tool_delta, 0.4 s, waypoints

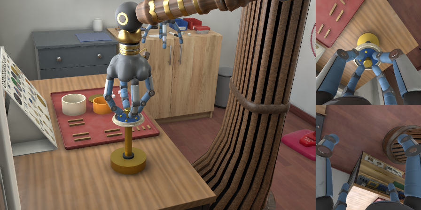R 48 521 2017, 0 100 0, 9 0 -100, 195, tips 0 -110 179, 109 0 179, 0 109 179, -109 0 179. L -70 473 986, 0 100 0, 94 0 34, 39, tips 0 29 179, 29 1 179, 0 -29 178, -29 0 179. Base. Camera 681, 2 42 91, 100 -4 0

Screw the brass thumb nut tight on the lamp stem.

R500500500500500500500t500500500i500500500m500500500r500500500 L501500499500500413499t500500500i500500500m500500500r500500500 B500500500
